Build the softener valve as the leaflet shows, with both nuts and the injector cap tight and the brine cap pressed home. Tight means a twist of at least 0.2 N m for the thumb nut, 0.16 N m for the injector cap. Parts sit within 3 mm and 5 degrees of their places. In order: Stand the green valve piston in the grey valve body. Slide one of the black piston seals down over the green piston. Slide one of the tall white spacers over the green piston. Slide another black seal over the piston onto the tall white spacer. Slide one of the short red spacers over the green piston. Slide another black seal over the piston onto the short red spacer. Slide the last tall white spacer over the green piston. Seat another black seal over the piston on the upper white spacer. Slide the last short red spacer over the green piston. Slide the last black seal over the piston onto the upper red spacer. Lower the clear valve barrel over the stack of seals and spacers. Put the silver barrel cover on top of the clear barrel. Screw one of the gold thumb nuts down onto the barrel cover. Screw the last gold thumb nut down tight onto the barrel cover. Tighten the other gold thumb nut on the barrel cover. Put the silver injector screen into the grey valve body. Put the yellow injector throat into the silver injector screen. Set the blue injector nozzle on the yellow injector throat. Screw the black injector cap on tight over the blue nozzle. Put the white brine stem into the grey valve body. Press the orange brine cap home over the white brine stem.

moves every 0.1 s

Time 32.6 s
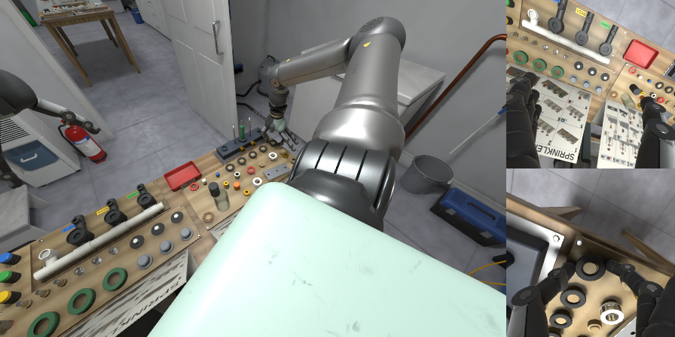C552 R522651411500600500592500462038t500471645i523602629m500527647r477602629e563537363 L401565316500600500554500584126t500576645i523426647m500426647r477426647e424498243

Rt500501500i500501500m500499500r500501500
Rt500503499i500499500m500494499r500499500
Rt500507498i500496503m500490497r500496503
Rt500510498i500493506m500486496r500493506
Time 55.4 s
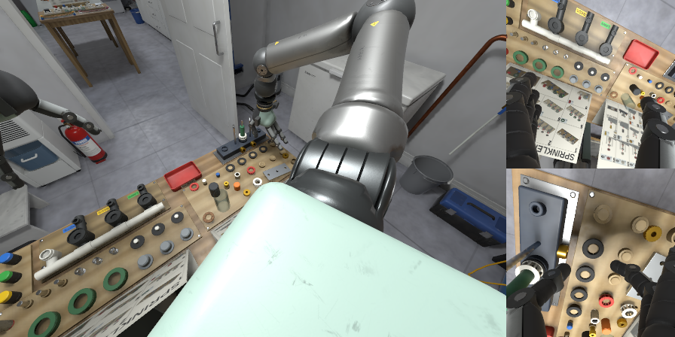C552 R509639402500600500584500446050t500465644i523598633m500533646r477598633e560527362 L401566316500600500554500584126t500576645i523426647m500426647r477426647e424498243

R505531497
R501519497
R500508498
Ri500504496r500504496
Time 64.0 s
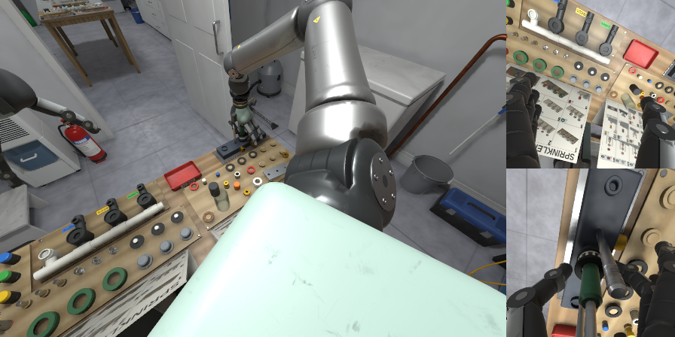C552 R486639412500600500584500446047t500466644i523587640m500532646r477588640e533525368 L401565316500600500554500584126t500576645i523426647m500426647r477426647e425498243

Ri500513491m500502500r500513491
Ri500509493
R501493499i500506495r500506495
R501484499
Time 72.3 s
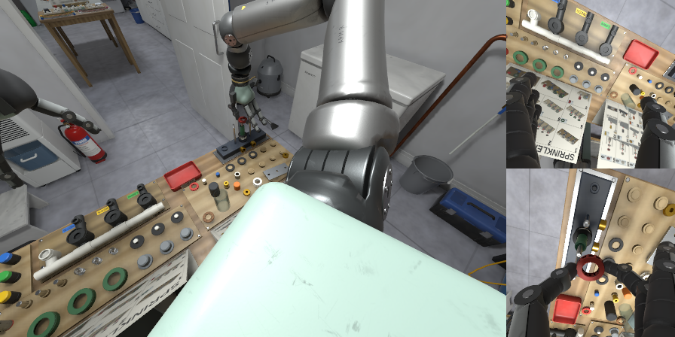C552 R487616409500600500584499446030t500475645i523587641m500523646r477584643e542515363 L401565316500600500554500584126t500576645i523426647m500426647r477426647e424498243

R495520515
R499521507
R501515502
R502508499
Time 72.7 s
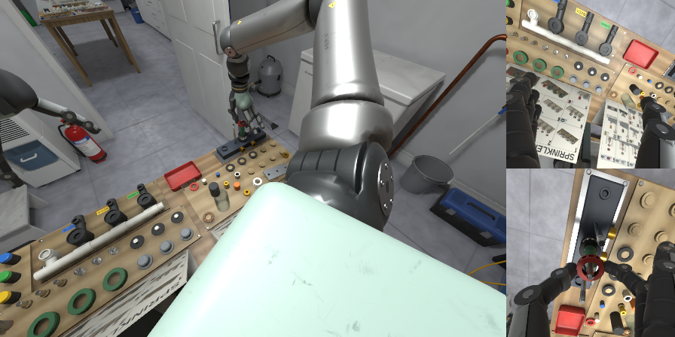C552 R486624412500600500584499446030t500475645i523587641m500523646r477584643e537519365 L401565316500600500554500584126t500576645i523426647m500426647r477426647e424498243

hold
hold
hold
R499501499
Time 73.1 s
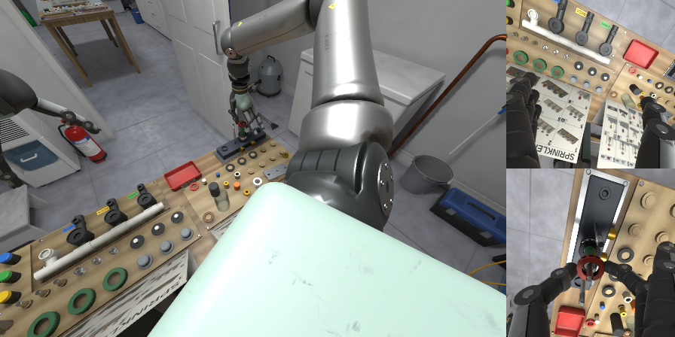C552 R486625412500600500584500446030t500475645i523587641m500523646r477584643e537519366 L401565316500600500554500584126t500576645i523426647m500426647r477426647e424498243

R498504499
R499507498
R501508498
R501509498
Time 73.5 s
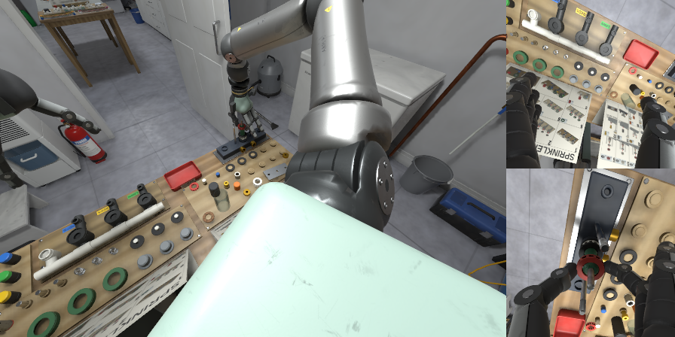C552 R486628412500600500584500446030t500475645i523587641m500523646r477584643e536520366 L401565316500600500554500584126t500576645i523426647m500426647r477426647e424498243

R501510498
R501510498
R501509499
R501509499
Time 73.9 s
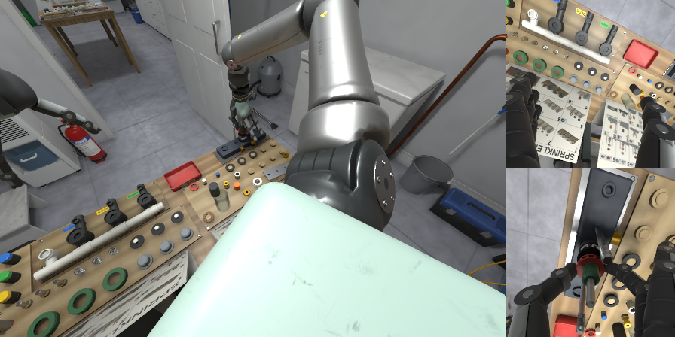C552 R486633412500600500584500446030t500475645i523587641m500523646r477584643e535523367 L401565316500600500554500584126t500576645i523426647m500426647r477426647e424498243

R500509499
R500506498
R500503498
R500501498
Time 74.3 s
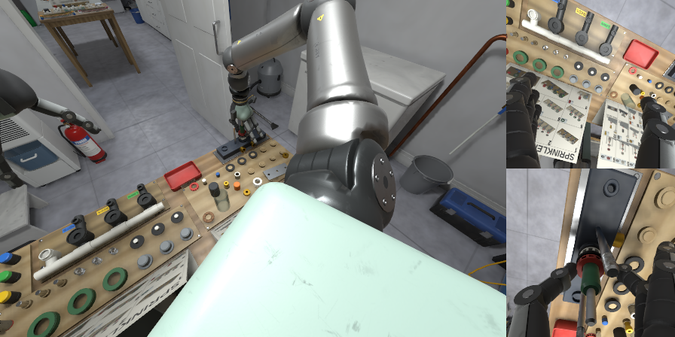C552 R486636412500600500584500446030t500475645i523587641m500523646r477584643e534524368 L401565316500600500554500584126t500576645i523426647m500426647r477426647e424498243

hold
hold
Rt500506498i500501499m500490497r500504498
Rt500502499m500497499r500501499
Rt500499500i500501500m500501500r500499500
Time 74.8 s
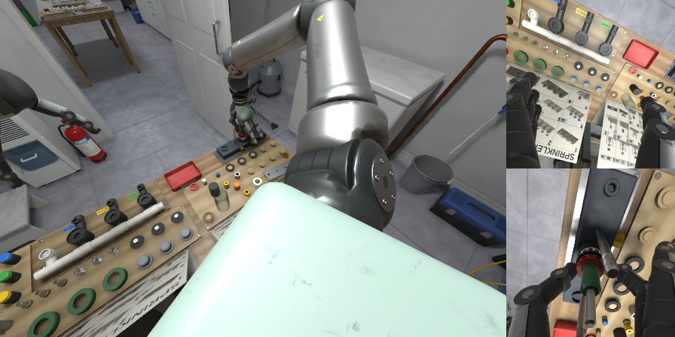C552 R486636412500600500584500446031t500475645i523585642m500523646r477586642e534524368 L401565316500600500554500584126t500576645i523426647m500426647r477426647e424498243

Ri500502499r500499501
Rt500499500m500501500r500497502
Rt500499500
Rt500496500i500503498m500503500r500502499
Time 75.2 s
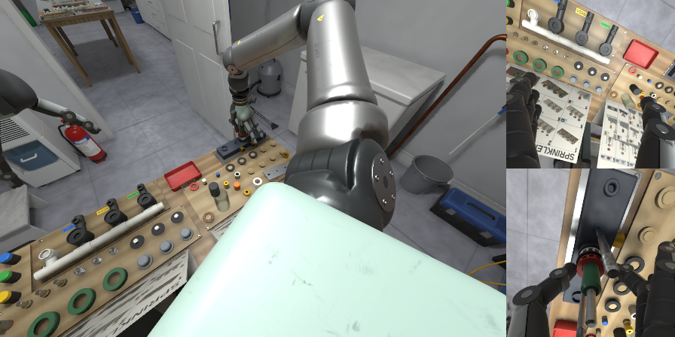C552 R486636412500600500584500446034t500473645i523587641m500525646r477584643e534524368 L401565316500600500554500584126t500576645i523426647m500426647r477426647e424498243

Rt500493500i500507495m500507500r500509494
Rt500493500i500510493m500507500
Ri500507495r500512492
Rr500509494
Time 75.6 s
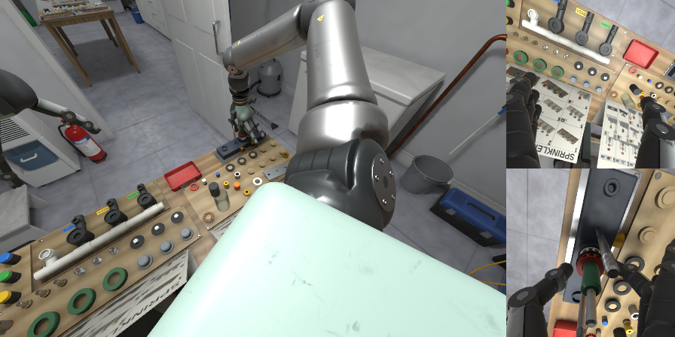C552 R486636412500600500584500446046t500467645i523595636m500532647r477589640e534524368 L401565316500600500554500584126t500576645i523426647m500426647r477426647e424498243

Ri500505496r500513489
R500497499i500505496r500509493
R501490499r500507494
R501482498i500504496
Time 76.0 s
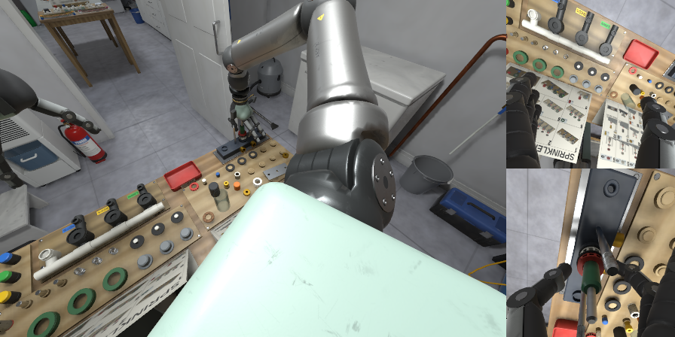C552 R486635412500600500584500446048t500466645i523599632m500532647r477601630e535523367 L401565316500600500554500584126t500576645i523426647m500426647r477426647e424498243

R501474498i500503497
R501468498
R500464498i500504496
R500465498i500504496e501488495
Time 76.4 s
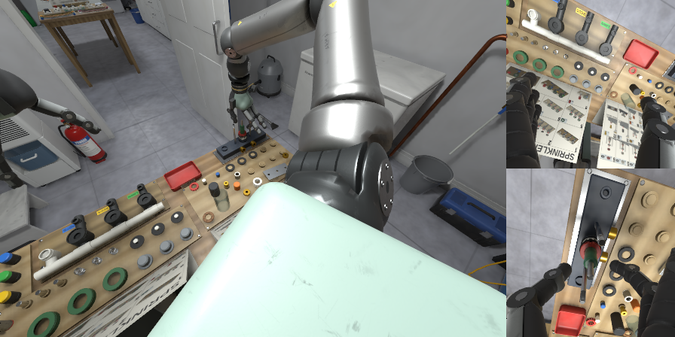C552 R486622412500600500584500446048t500466645i523599632m500532647r477602629e537518365 L401565316500600500554500584126t500576645i523426647m500426647r477426647e424498243

R500474498
R500483498
R500491499
hold
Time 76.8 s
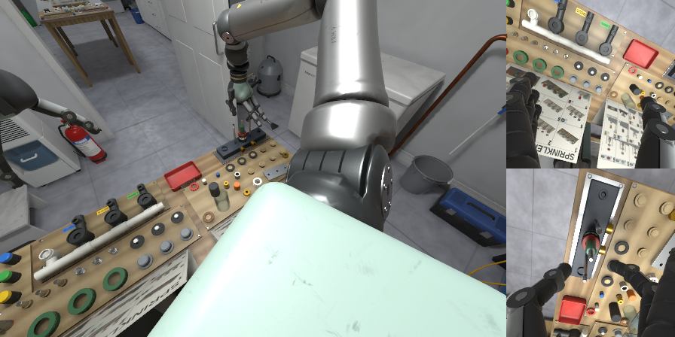C552 R486614412500600500584500446048t500466645i523599632m500532647r477602629e538515364 L401565316500600500554500584126t500576645i523426647m500426647r477426647e424498243

hold
R507498489500504500500
R515498479500509500500
R520501472500513500500
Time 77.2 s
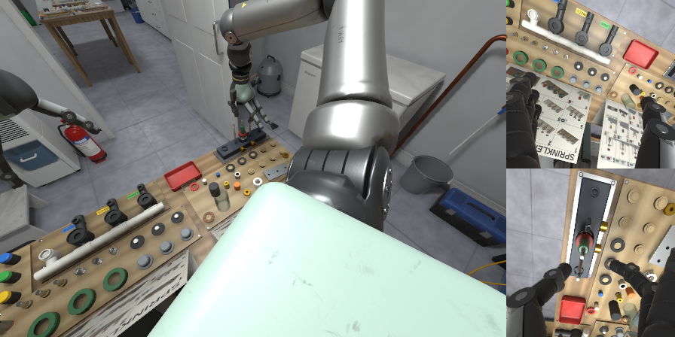C552 R488614409500600500582500442048t500466645i523599632m500532647r477602629e544516363 L401565316500600500554500584126t500576645i523426647m500426647r477426647e425498243

R521507468500515500500e532511496
R517519472500515500500e522511498
R512531479500514500500
R508538484500513500500
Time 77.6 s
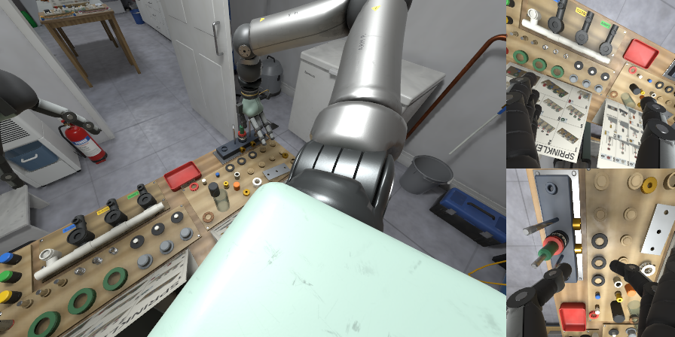C552 R495621398500600500567500426048t500466645i523599632m500532647r477602629e555522362 L401565316500600500554500584126t500576645i523426647m500426647r477426647e424498243

R506540486499512499500
R505540490500509500500
R504539493500505500500
R503531495500503500500
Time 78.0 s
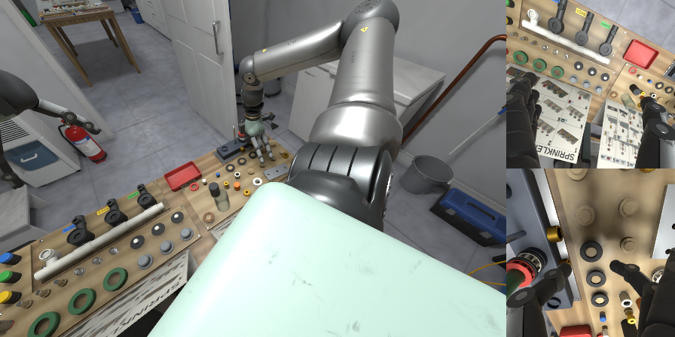C552 R498641392500600500554499416048t500466645i523599632m500532647r477602629e556531365 L401566316500600500554500584126t500576645i523426647m500426647r477426647e424498243

R501520497
R500508499
hold
hold
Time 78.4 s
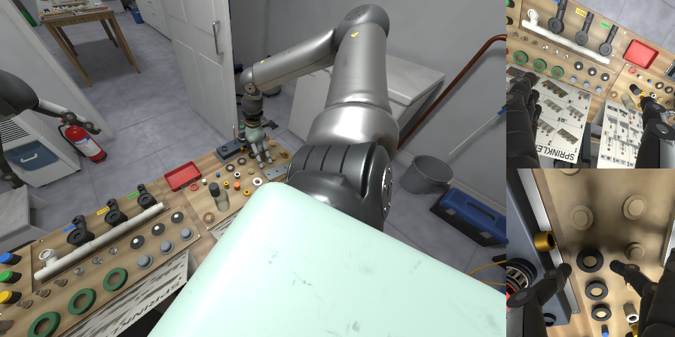C552 R498647392500600500553500415048t500466645i523599632m500532647r477602629e554533366 L401566316500600500554500584126t500576645i523426647m500426647r477426647e424498243

R501499498
hold
R500501499
R500504499
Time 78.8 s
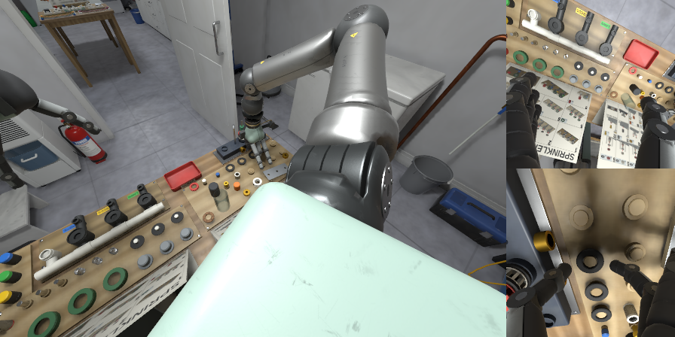C552 R498648392500600500553500415048t500466645i523599632m500532647r477602629e554533366 L401565316500600500554500584126t500576645i523426647m500426647r477426647e424498243

R501507499
R501509499
R500507499
R500504499
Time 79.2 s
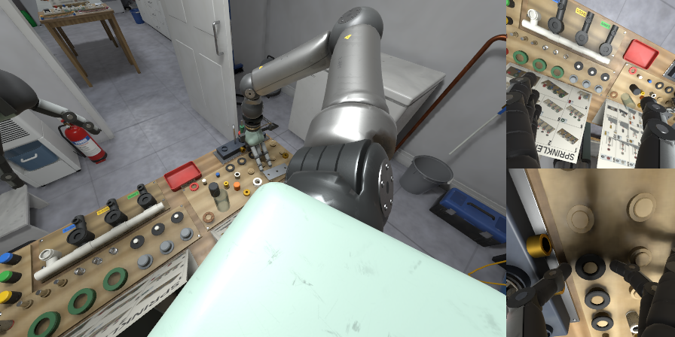C552 R497651392500600500553500415048t500466645i523599632m500532647r477602629e552534367 L401565316500600500554500584126t500576645i523426647m500426647r477426647e424498243

R500501498
hold
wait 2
Rt500503500i500503497m500497500
Rt500507500m500493500
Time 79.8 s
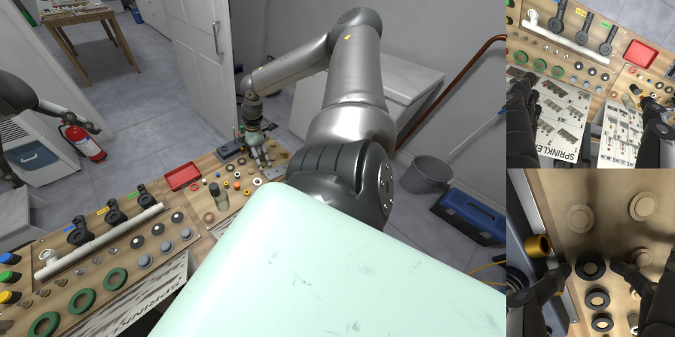C552 R497652392500600500553500415048t500466645i523599632m500532647r477602629e552534367 L401565316500600500554500584126t500576645i523426647m500426647r477426647e424498243

Rt500510500m500490500
Rt500503499m500496499r500499500
Rt500501500m500499500r500500499
Rt500502500m500495499r500499500
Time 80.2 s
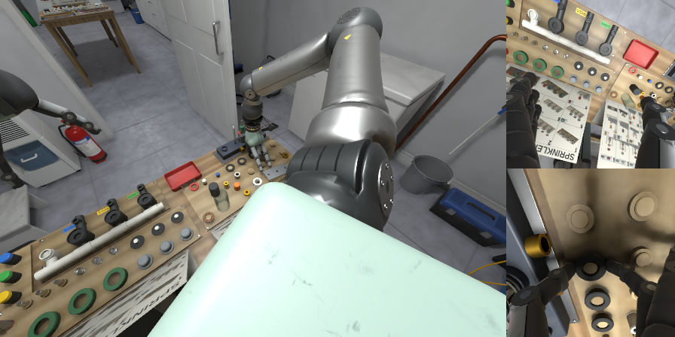C552 R497652392500600500553500415037t500471645i523598633m500527646r477601630e552534367 L401565316500600500554500584126t500576645i523426647m500426647r477426647e424498243

Rt500506499i500501499m500490498r500498502
Rt500509498i500498502m500486496r500497503
Ri500495504r500494504
Rt500510498i500494504r500494505
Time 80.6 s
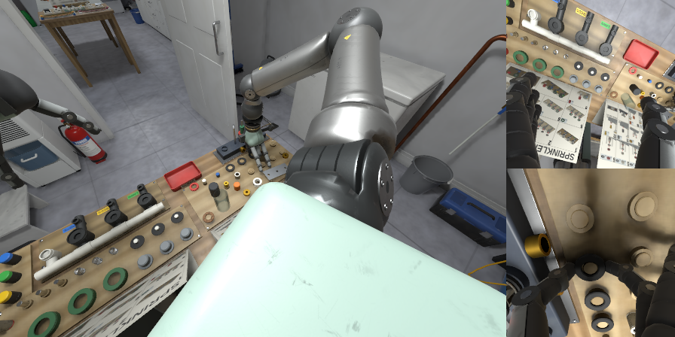C552 R497652392500600500553500415034t500472645i523596635m500524646r477599632e552534367 L401565316500600500554500584126t500576645i523426647m500426647r477426647e424498243

Ri500494504m500488497r500494505
Ri500495503r500493504
Ri500493504r500493504
Rt500508498i500493504r500493504
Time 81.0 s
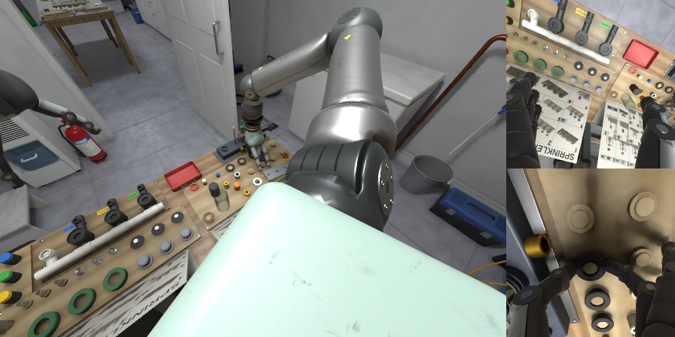C552 R497652392500600500553500415034t500473645i523589640m500525646r477590638e552534367 L401565316500600500554500584126t500576645i523426647m500426647r477426647e424498243

R500497499i500493504m500487496r500495503
R500495499i500494503
R501492499r500495503
R502490498
